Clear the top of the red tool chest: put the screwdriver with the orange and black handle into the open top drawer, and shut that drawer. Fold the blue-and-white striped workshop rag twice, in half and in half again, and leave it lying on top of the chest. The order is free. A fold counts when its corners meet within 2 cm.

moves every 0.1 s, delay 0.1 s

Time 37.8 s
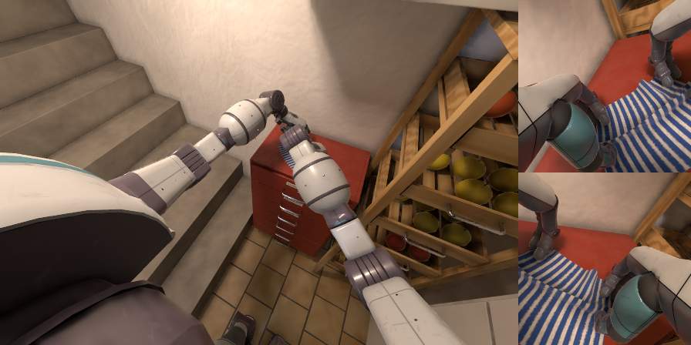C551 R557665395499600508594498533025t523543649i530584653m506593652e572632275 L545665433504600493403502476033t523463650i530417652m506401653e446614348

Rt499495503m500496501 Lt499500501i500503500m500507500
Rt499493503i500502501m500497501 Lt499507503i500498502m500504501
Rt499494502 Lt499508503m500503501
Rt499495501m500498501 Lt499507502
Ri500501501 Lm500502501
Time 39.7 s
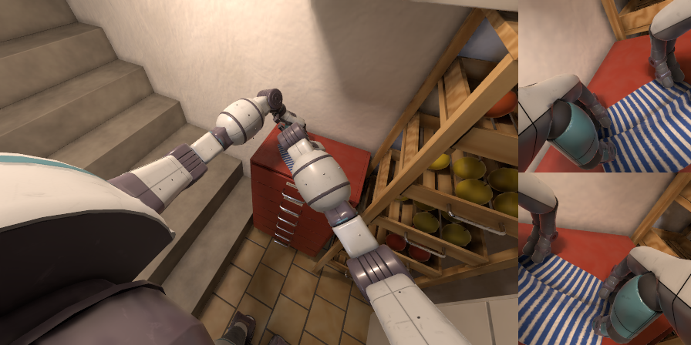C551 R555663395500600508594498533032t522532653i530585655m506585655e575630277 L543663432504600493403502476030t521467653i530417654m506414655e443614348

hold
L500501500
hold
hold
R499501500t500504500i500497500m500497500 L499501500t500497500i500503500m500503500
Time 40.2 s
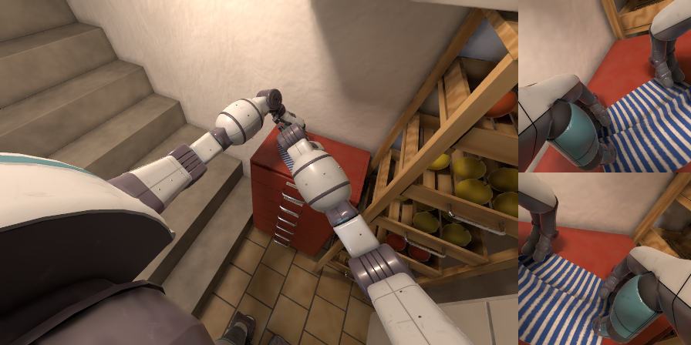C551 R555663394499600508594498533033t522532653i530585655m506585655e575630277 L542663432504600492403502476032t521468653i530416655m506415655e443614347

R498502499t500506500i500495500m500494500 L499502499t500495500i500505500m500505500
R498503499i500495500 L498503499t500495500m500506500
R498503499t500505500i500495500m500494500 L498503499t500495500i500505500m500506500
Rt500505500i500495500m500494500 L498502500t500496500i500505500m500506500
R498502499i500495500m500494500 L499502499t500496500i500505500m500506500
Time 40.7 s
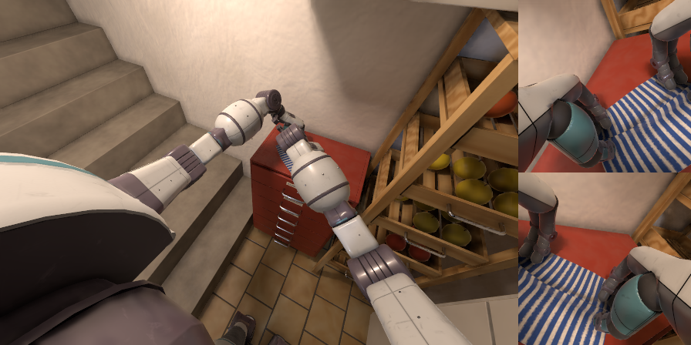C551 R554664394499600508594498533019t522538653i530579655m506578655e575630277 L541664432504600492403502476020t521462653i530422655m506422655e442614347

Rt500505500i500495500m500494500 L499502499t500496500i500505500m500506500
Rt500505500i500495500m500494500 Lt500496500i500505500m500506500
Rt499505500i500494500m500494500 Lt500495500i500505500m500505500
Rt499505500i500494500m500494500 Lt500495500i500505500m500506500
Rt500505500i500494500m500494500 Lt500495500i500506500m500506500
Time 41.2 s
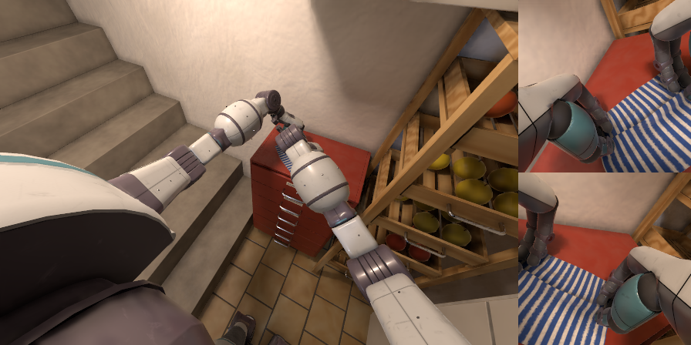C551 R553664394499600508594498533002t521546654i529570655m506567655e574631276 L541664432504600492403502476004t522456653i530430655m506432655e442614347

Rt500505500i500494500m500494500 Lt500495500i500506500m500505500
Rt500505500i500494500m500495500 Lt500495500i500506500m500505500
Rt500506500i500494499 Lt500495500i500506499
Rt501508498i500494498m500497499 Lt500494500
Rt502520493i499486495m500493497 Lt500493500
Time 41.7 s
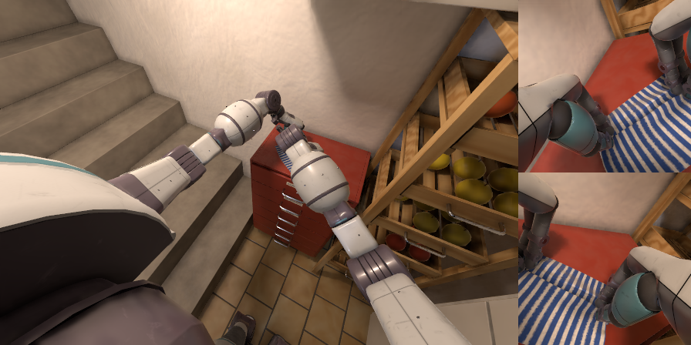C551 R553664394499600508594498533000t521548655i530565656m506562655e574631277 L541664432504600492403502476000t522451654i530436655m506439655e442614347

Rt503531487i499480491m501490494 Lt501487496i500510497m500504498
Rt504534485i499477490m501489494 Lt502476490i499518493m500508496
Lt504468485i498524489m501510494
Li497523490
Ri500481491 Lt504471487
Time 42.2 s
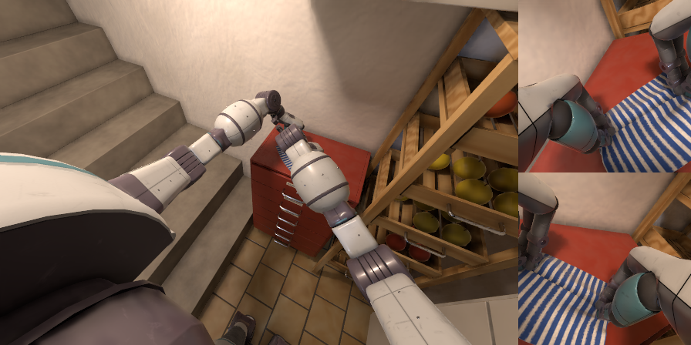C551 R553664394499600508594498533000t521551654i528561654m505561655e574631277 L541665432504600492403502476000t521447653i531437655m506443653e442614347

hold
L500500501
hold
L501500501
hold
hold
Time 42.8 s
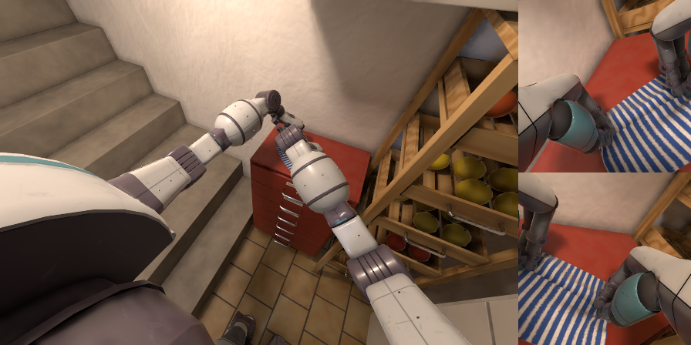C551 R553664394499600508594498533000t521551654i531561654m505561655e574631276 L541664432504600492403502476000t521447653i532438655m507443653e442614347

hold
R500497501 L500497500
R500493501 L500493500
R500490500 L500490500
R500490500 L500490500
R500491500 L500491500
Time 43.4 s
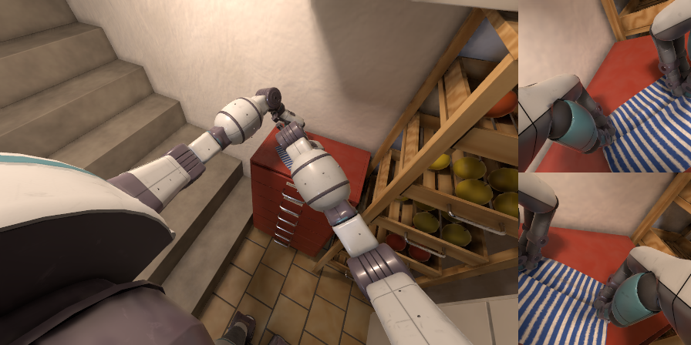C551 R553661394499600508594498533000t521552653i531562655m505561655e574630277 L541661432504600492403502476000t521447653i532438655m507443653e442614347

R500492500 L500491500
R500495500
hold
hold
hold
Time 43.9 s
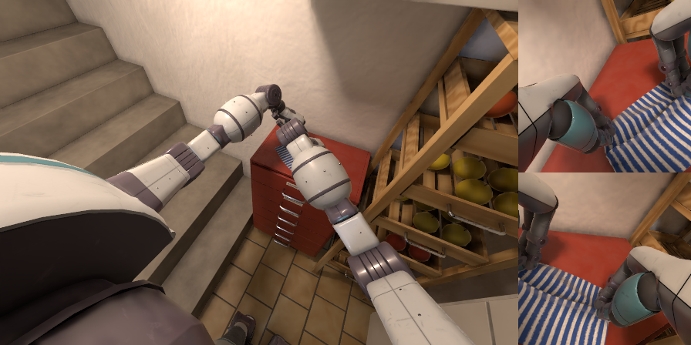C551 R553658394499600508594498533000t521552653i531562655m505560655e575629278 L541659432504600492403502476000t521447653i532438655m507443653e441613348

hold
L500500500
hold
R500500500
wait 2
R500499500t503526489i498485493m502494496 L500500500t503476489i497515494m500503498
Rt502506496i499502499m501508499 L500499500t501497497i498502498m499489501
R500498500t500482500i499520501m500523500 Lt500517500i498480500m499475503
Rt500478501i498523501m500525500 L500499500t501521501i499474500m499472504
R502498501t501477501i499522500m500521500 L500498500t502518500i500478500m500482500
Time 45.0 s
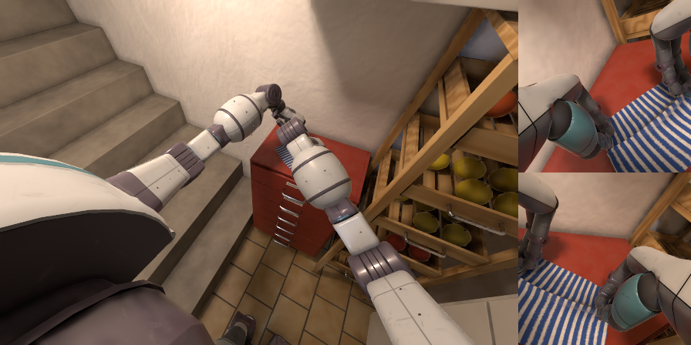C551 R553657394499600508594498533006t522546652i531571655m506574654e575629278 L541658432504600492403502476004t521454653i530431656m506427654e441613348

R505497501t500484500i499514499m500511500 L501497501t500516500i500485499m500488499
R511497503501499499500t500492499 L505497502
R517499504501498499500t499496500 L510498503500499500500
R524501506501496498500 L517500505501497498500
R528501507501495497500e522495496 L522501507502495496500m500499500
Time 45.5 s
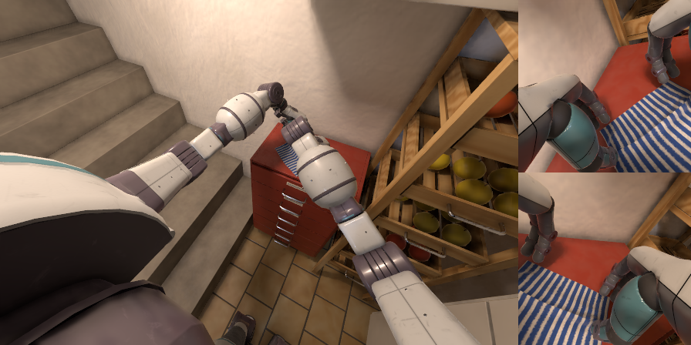C551 R559656396500600509594496535044t522526653i530590654m506590654e577628278 L544657433504600493403502475043t522474653i530410655m506410654e443612349

R527502506502495497500 L521502507502494496500
R522502505502496497500 L517502506501495496500
R512501502 L510501503
R503499501 L503500501501499499500
R500500500500500500500
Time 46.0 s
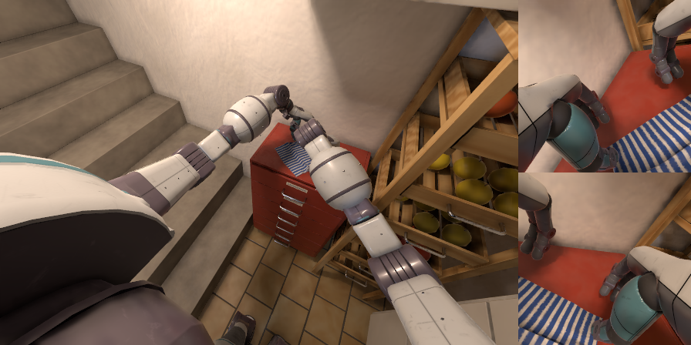C551 R570657398505599511591491541045t521525653i530590654m506590654e586627276 L553657436511599495406508468044t522474653i530410655m506410654e449613348

hold
hold
hold
R503505504500499500500 L503506500500498500500
R506509508500497500500 L506511501500497500500
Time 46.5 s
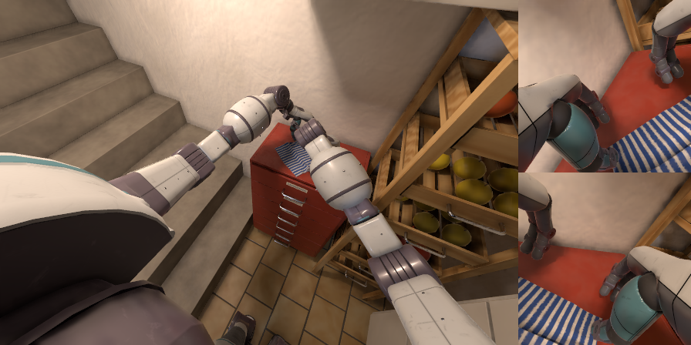C551 R570657398505599511591491541045t521525653i530590654m506590654e586627276 L553658436511599495406509467044t522474653i530410655m506410654e449613348

R506511509 L507513500
R505510507500498500500 L505510501500499500500
R502509503 L502508500500499500500
R501508500 L500507500
R502506501 L501506500
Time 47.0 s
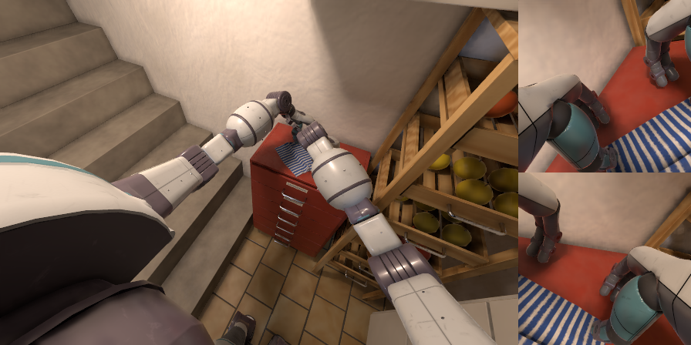C551 R572662402504599510589492544045t521525653i530590654m506590654e586626276 L555663436511599495407508464044t522474653i530410655m506410654e451615347

R505505502 L503506501
R508503503 L506504502
R510502504 L508504503
R511502505 L510504504
R512502506 L510504505
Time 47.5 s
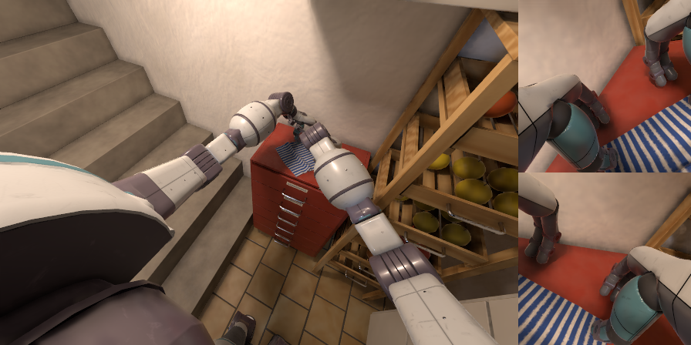C551 R576664404504599511589492544045t521525653i530590654m506590654e587626277 L558664438511599495407508464045t522475653i530410655m506410654e455614348

R512502506e506496502 L510504505
R512502505e507496502 L510504505
R511502505t500501500e505497501 L510504505
R512502506e504497501 L510504505t499499501
R512502506 L510504505
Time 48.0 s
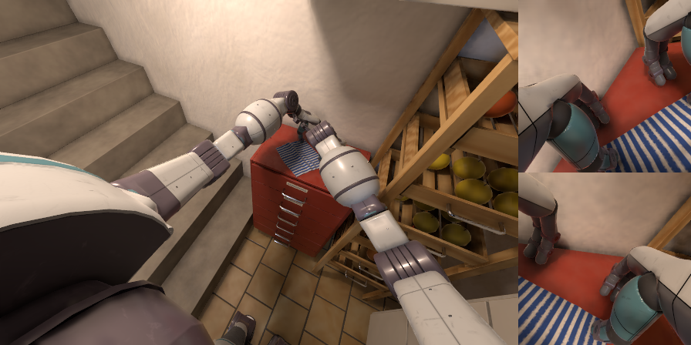C551 R581664406504599510589492544044t521526653i530590654m506590654e589624278 L563664440510599495407508464045t522475653i530410655m506410654e461612350

R511502505 L509504505
R506502504 L506504503t499498500
R503502502
hold
Lt500498499
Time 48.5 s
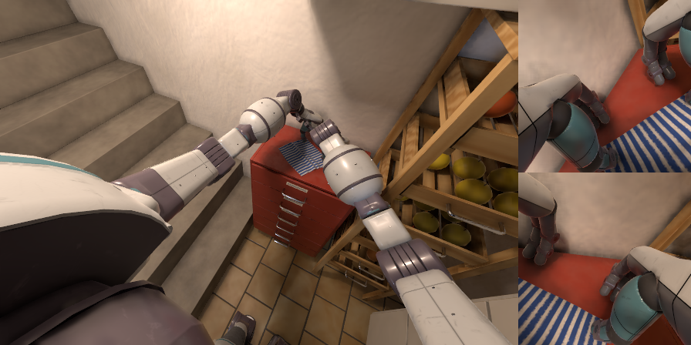C551 R585664407504599510589492544044t521526653i530590654m506590654e590623278 L566664441510599495407507464045t521475654i530410655m506410654e465610350

R500501501
R500496501 L500498501
R498491500 L498492500t500499500
R488488495500499501500t500499500 L488489495500499501500
R476491488499497502500 L477490489499497502500t500501500
R468496483498496503500 L470495484498497503500
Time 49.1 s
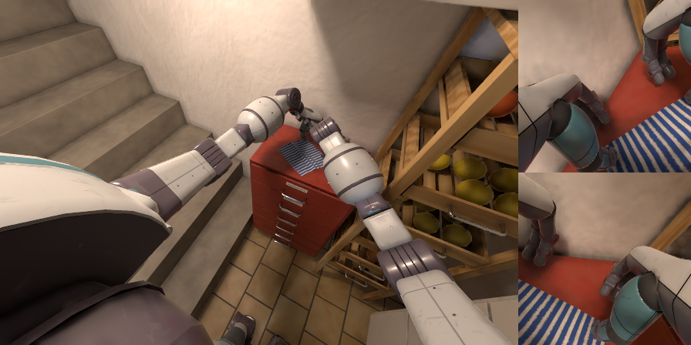C551 R581660405503599511589493545044t521526653i530590654m506590654e589624276 L562661439509599495407507463043t521473653i530410655m506410654e457612349

R467497482498496503500e496508493 L469497484498497503500e464507495
R472499486498497503500e496506495 L473499487499498503500
R477504488e494506496 L477503489499499502500
R481507490 L481507490
R484505492 L485505492
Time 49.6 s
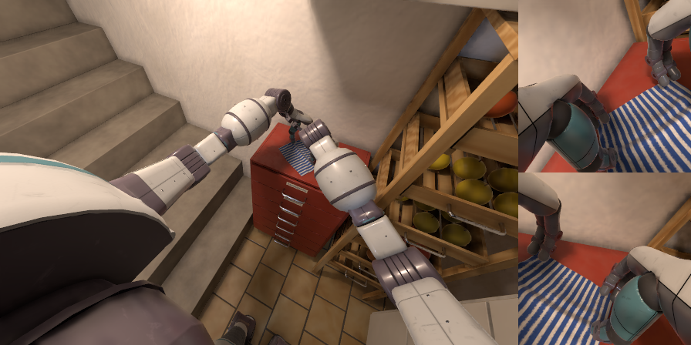C551 R567659398498600508587497550045t521525653i530590654m506590654e587627274 L549660432505600495409502459044t521474653i530410655m506410654e444615347

R491504496 L491504495499500500500
hold
hold
R501501500
L500501500
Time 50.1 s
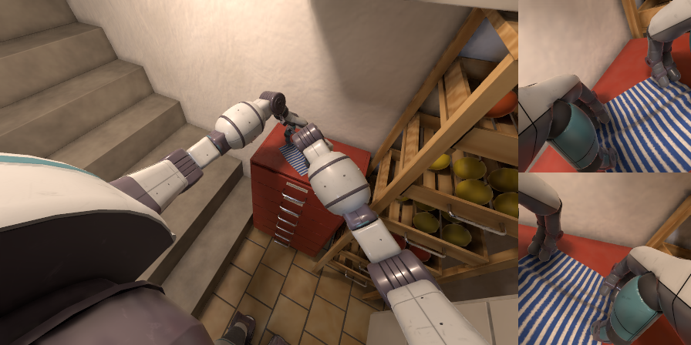C551 R563661396498600508587497550045t521525653i530590654m506590654e586629273 L545661430505600494409502459044t521474653i530410655m506410654e440616345

hold
hold
L499501499
hold
hold
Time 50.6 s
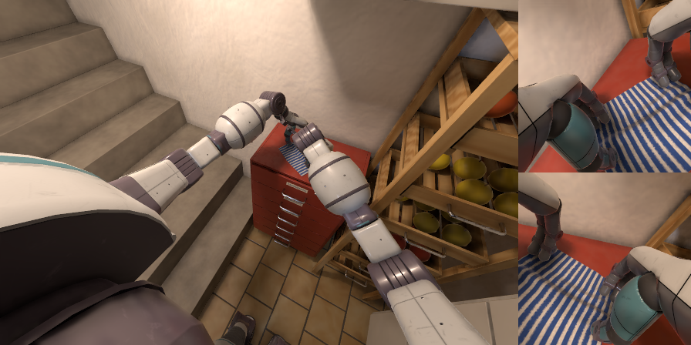C551 R563661396498600508587498550045t521525653i530590654m506590654e586629273 L545661430505600493409502459044t521474653i530410655m506410654e439616345

hold
R502503501 L502502502
R503505502 L504505504
R503507501 L505507503
R502507501 L503507502
R501507500 L501507500
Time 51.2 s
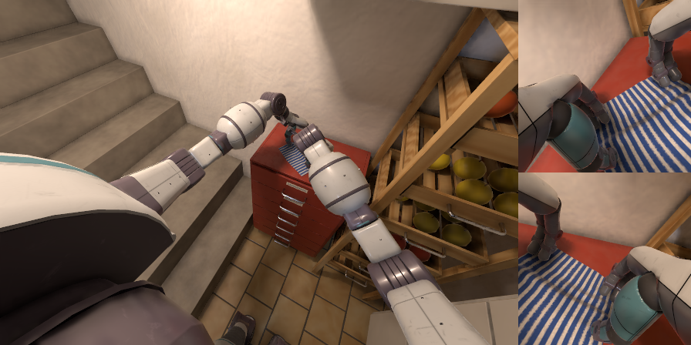C551 R564662396498600508587498550045t521525653i530590654m506590654e585629273 L546663431505600493409502459044t521474653i530410655m506410654e441616345

R499505500 L499506500
R499504499
L499504500
hold
Lm500500501
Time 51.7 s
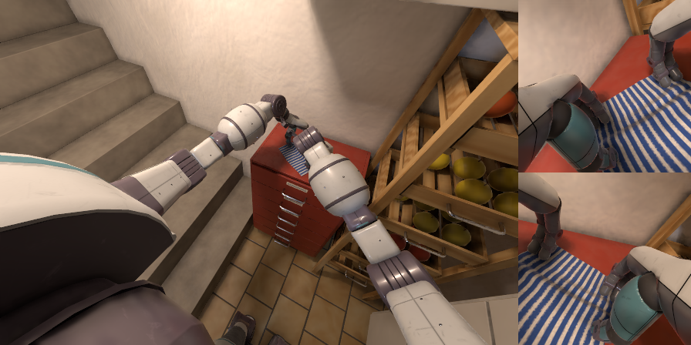C551 R564664397498600508587498550044t522526653i530590654m506590654e585630273 L546665432505600494409502459043t521474653i530410655m506410654e442617345

Rt500501500i500499500m500499500 Lt500499501i500502500m500501501
Rt500505500i500496500m500495500 Lt500496501i500505500m500504501
Rt500508500i500492500m500492500 Lt500492500i500509500m500507500
Rt499510500i500490500m500490500 Lt500493500i500507500m500510500
Rt500504499i500498500m500499500 Li500505500m500505500
R501503502500500500500t501515496i500491498m500496499 Lt500496500i500504500m500504500
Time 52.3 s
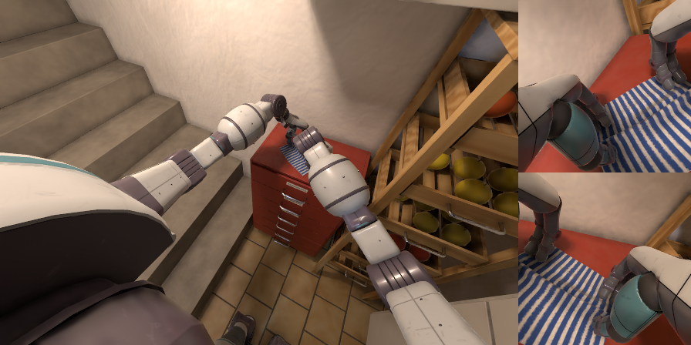C551 R564664397498600508587498550027t522534653i530582654m506581654e585630273 L546665432505600494409502459029t521468653i530418655m506419654e442617346

Rt502525492i499485495m500493497 Lt500496500
Rt502526492i499483495m501492498 Lt500496499i500503499
Rm501494499 Lt501485496i500510497m500505499
Rt501508498m500497500 Lt502477493i499515495m500508498
Rt501504499i500495499 Lt502483495i499511497m500506499
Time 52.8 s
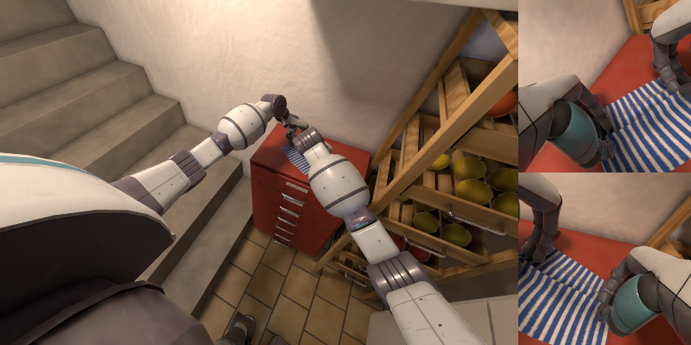C551 R564665396498600508587498550000t523554648i529572651m507573651e585630272 L546665431505600493409502459012t522458651i530426653m506424653e442617345

Rt500500501i500497500m500500501 Lt499510503i500492502m500495502
Rt500497502i500498501m500501502 Lm500491504
Rt499495503i500500501 Li501491503m499490504
Rt499494502 Lm499492503
Rt499495502m500500501 L500504500
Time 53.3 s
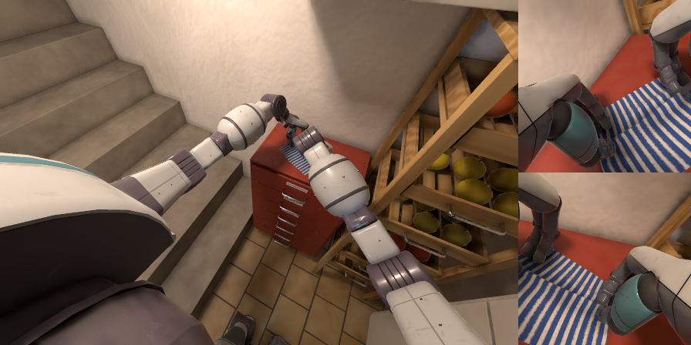C551 R564664397498600508587498550002t522550651i529571653m506573653e585630273 L546665432505600494409502459019t521462653i530422654m506423654e442617345

R500501501t500496501i501502501 L500501501500500500500m500494502
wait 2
R500501500 Lm500498501
Lm500499501
hold
Rt500498501m500501501 Lm500500501
Ri500501500 L499503499
Rt500498501 L497503498m500501500
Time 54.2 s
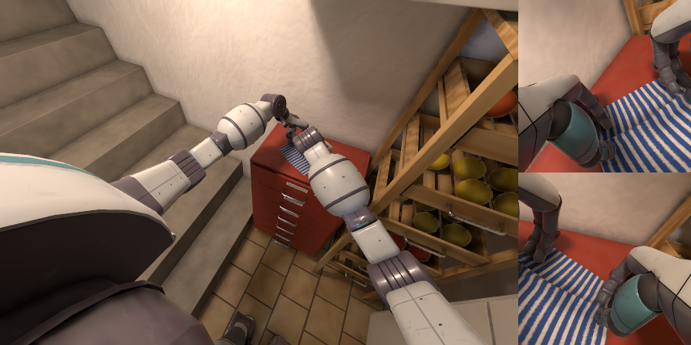C551 R564664397498600508587498550007t522545652i530573654m506572653e585630273 L546664432505600494409502459022t521463653i530422655m506419655e442617345

hold
Lm500501500
L500503500m500501500
hold
Lt500495500i500505500m500505500
Lt501489500i500507500m500508501
